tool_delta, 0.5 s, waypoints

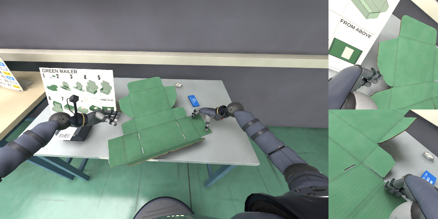R 213 606 443, -24 97 -10, -58 -6 81, 96, tips 15 -13 123, 21 106 124, 4 107 125, -13 107 121, -28 103 103. L -247 507 396, 92 40 -1, 17 -42 -89, 96, tips 15 12 123, 21 -106 124, 4 -106 125, -13 -107 122, -28 -105 102. Base. Head -10 48. Camera 623, 0 74 67, 100 0 0

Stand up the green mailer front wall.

R496498516502501501494t498516503i500500500m496494501l500501500 L487459511507519478500t500500500i500500500m501501500r500500500l500500500 B500500500 E500500
